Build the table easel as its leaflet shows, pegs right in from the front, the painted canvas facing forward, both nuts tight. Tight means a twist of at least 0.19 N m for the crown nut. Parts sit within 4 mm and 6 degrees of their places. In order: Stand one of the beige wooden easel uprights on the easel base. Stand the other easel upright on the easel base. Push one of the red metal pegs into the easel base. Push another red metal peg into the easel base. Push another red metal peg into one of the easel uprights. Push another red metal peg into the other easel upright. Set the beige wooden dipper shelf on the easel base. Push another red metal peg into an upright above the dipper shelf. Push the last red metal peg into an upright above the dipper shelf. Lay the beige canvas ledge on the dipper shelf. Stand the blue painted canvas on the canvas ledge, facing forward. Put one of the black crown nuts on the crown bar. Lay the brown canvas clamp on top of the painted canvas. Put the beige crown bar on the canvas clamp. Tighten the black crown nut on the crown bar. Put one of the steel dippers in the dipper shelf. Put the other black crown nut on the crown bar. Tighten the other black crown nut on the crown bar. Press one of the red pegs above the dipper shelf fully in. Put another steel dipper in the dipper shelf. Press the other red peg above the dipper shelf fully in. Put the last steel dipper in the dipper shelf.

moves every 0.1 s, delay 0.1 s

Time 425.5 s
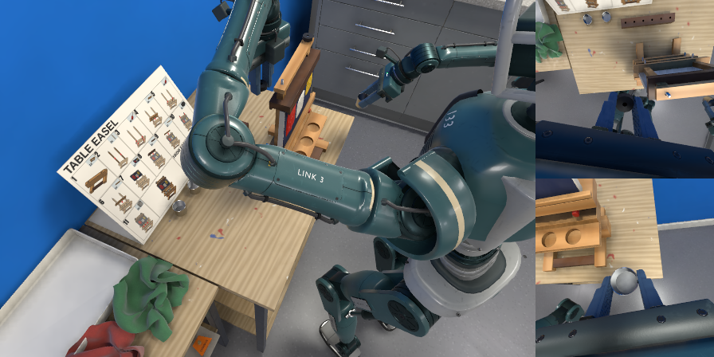C555 R578689459445582515526500597036e683642454 L503623400500600500568501574024e487588329

L516501521
L510501517
L508501515
L508502514
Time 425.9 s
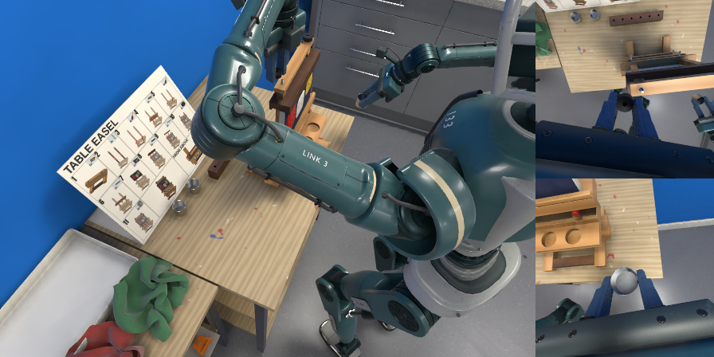C555 R578689459445582515526500597036e683643454 L508623407500600500568500574024e489586336

L508502513
L507501511
L505501508
L503501506
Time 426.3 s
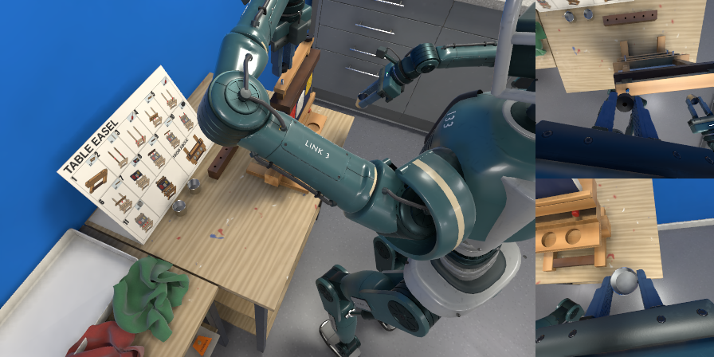C555 R578689459445582515526500597036e683643454 L511624412500600500568500574024e491585341

L501500503
hold
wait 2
L500501499
L500502499
